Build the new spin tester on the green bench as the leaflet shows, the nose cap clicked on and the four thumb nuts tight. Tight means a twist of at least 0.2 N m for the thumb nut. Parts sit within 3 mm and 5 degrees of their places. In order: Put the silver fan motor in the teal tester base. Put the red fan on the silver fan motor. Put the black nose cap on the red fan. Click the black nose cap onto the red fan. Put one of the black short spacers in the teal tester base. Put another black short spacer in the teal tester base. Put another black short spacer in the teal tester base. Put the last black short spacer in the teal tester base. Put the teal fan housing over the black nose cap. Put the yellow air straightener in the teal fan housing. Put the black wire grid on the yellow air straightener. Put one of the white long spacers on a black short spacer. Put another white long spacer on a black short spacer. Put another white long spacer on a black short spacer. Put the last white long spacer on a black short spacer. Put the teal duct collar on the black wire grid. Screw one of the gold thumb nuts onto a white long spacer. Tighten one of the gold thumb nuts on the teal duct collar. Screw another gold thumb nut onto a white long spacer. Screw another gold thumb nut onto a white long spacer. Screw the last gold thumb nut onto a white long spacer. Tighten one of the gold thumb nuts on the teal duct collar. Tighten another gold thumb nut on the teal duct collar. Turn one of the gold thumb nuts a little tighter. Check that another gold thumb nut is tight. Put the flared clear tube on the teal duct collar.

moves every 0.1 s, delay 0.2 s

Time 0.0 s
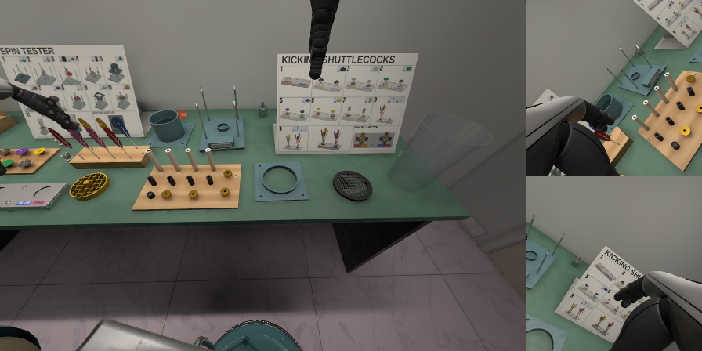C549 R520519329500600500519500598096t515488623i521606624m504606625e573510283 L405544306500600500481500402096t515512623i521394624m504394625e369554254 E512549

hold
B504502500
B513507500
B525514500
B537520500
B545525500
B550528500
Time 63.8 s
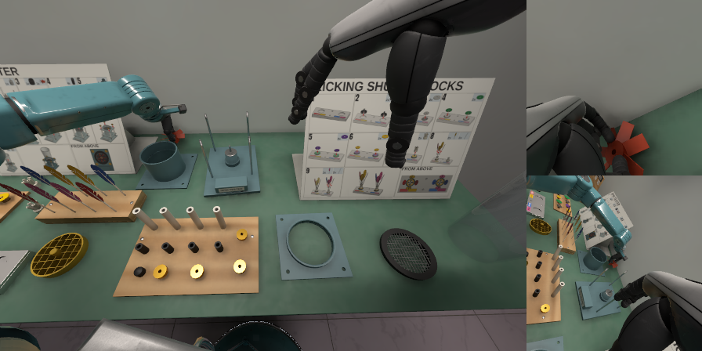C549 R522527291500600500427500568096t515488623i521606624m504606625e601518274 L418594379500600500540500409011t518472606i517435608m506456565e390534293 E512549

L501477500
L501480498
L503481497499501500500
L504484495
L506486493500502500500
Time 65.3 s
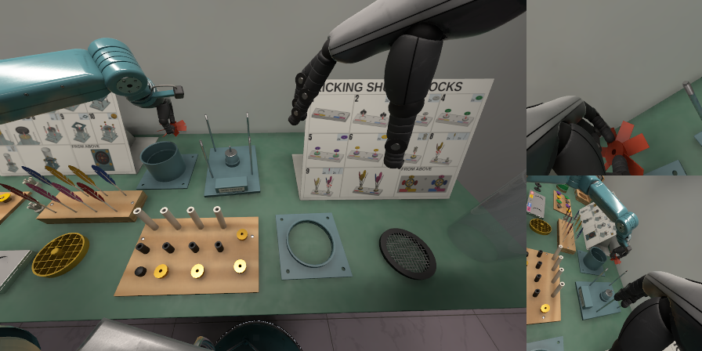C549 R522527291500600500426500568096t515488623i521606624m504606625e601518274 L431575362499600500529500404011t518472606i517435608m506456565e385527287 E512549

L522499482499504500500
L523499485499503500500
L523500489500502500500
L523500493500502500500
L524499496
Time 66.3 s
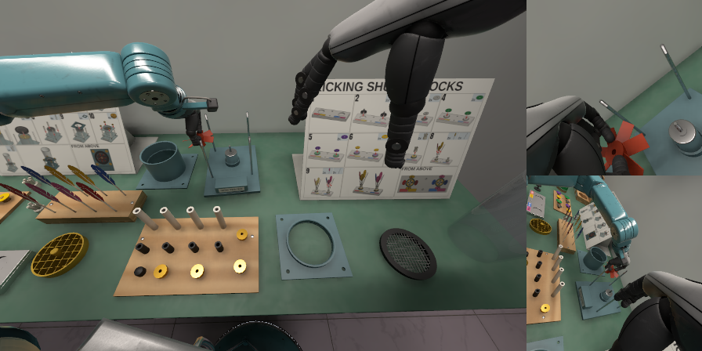C549 R522527291500600500427500568096t515488623i521606624m504606625e601518274 L456573348499600499518499402011t518472606i517435608m506456565e393523294 E512549

L523501503t499497499i501504498
L521501503501500499500
L516503503
L511505502
L507506501
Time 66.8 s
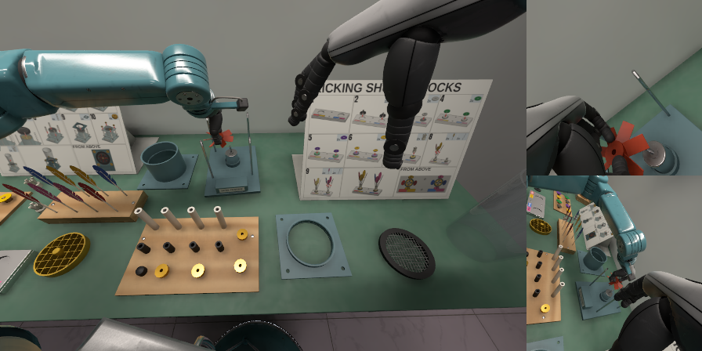C549 R522528292500600500426500568096t515488623i521606624m504606625e601518274 L469574351500600499518499402011t517472606i518435607m506456565e404523302 E512549

L506508501
L505509501
L504509501
L503508502
L503507501
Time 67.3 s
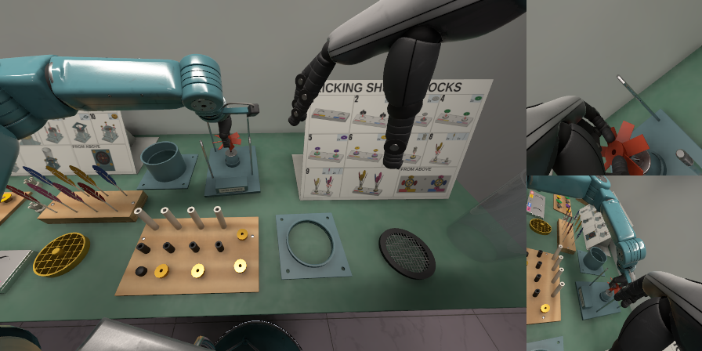C549 R522528292500600500427500568096t515488623i521606624m504606625e601518274 L474578351500600500518500402011t517472607i518435607m506456565e408524304 E512549

L502504500
L501501500
hold
hold
L500501500
L500501500499500500500
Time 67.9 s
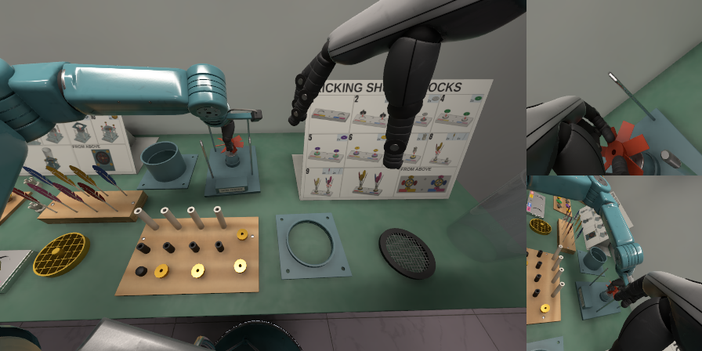C549 R522528292500600500427500568096t515488623i521606624m504606625e601518274 L475580352500600500518500402011t517472607i518435607m506456565e409526305 E512549

hold
L499501500499500500500
L499501500499500499500
L499501501499500499500
hold
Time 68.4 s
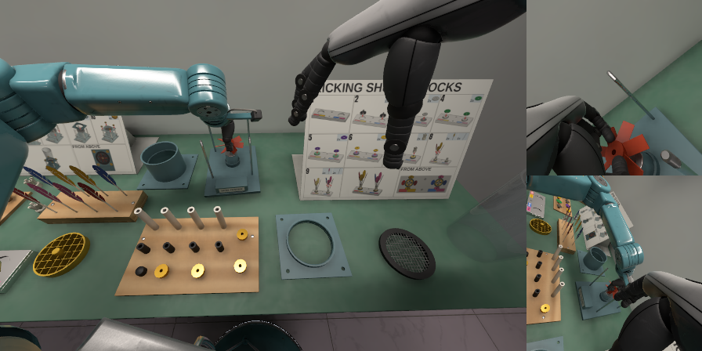C549 R522528292500600500427500568096t515488623i521606624m504606625e601518274 L475581352500600499518499402011t517472607i518435607m506456565e409526305 E512549

L500501500499500500500
L500502500
L500503500
L500503500
L500504500
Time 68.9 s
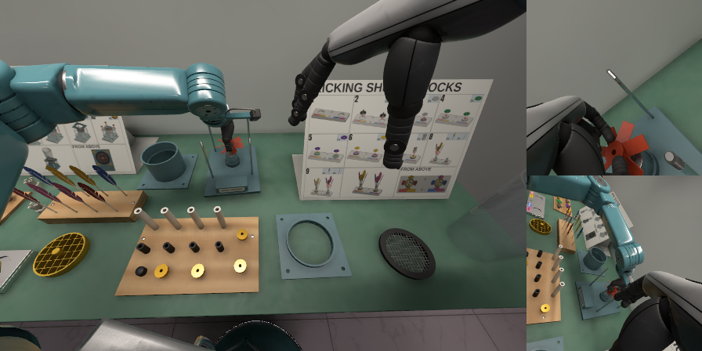C549 R522528292500600500427500568096t515488623i521606624m504606625e601518274 L474582352501600497517497402011t517472607i518435607m506456565e409526305 E512549

L500504500e500498500
L500504500
L500503500
L500502500
hold
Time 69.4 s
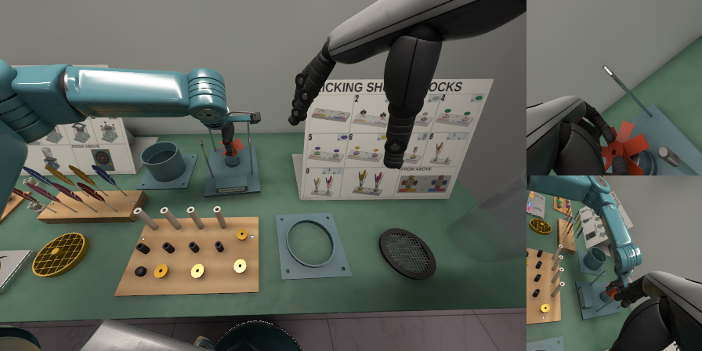C549 R522527291500600500427500568096t515488623i521606624m504606625e601518274 L474583352501600497517497402011t517472607i518435607m506456565e409526305 E512549

L500501500
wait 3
L500501500
L500503500
L500504500
L500504500
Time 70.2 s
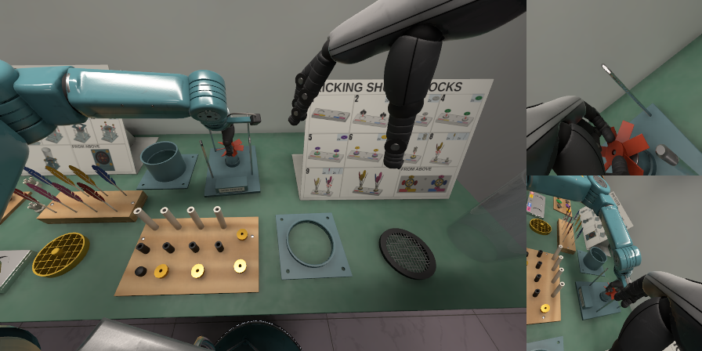C549 R522527291500600500427500568096t515488623i521606624m504606625e601518274 L474584352501600497517497402011t517472607i518435607m506456565e409526305 E512549

L500504500
L500504499
L500503499
L500503500
hold
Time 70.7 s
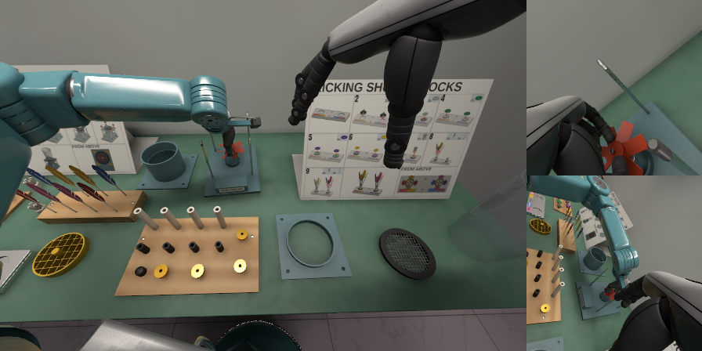C549 R522527291500600500427500568096t515488623i521606624m504606625e601518274 L475586352501600497517497402011t517472607i518435607m506456565e409528305 E512549

hold
hold
Lt500499499i500502499
Lt500501500i500501500
Li500499500
Lt500502500i500498500
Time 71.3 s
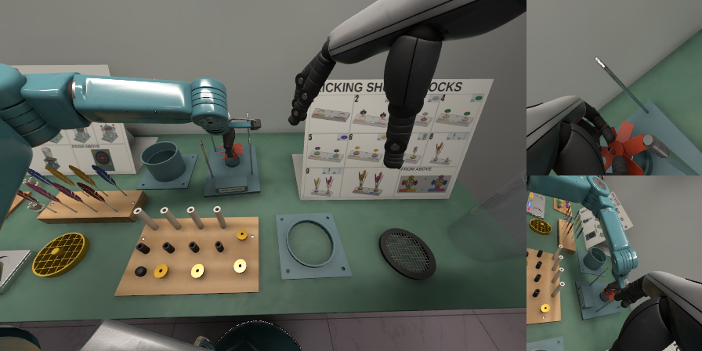C549 R522527291500600500427500568096t515488623i521606624m504606625e601518274 L475587352501600497517497402011t517472606i518435607m506456565e409528305 E512549

Lt500503500i500497500
Lt499504500i499495500m500501503
Lm500500506
Lt500502500m500500506
Lm500500506
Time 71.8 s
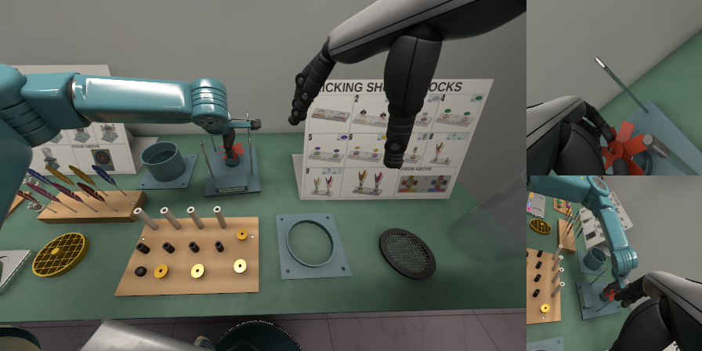C549 R522527291500600500427500568096t515488623i521606624m504606625e601518274 L475587352501600497517497402016t517475606i517431607m506456565e409528305 E512549

hold
hold
Lm500500501
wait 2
L500495500
L501489500
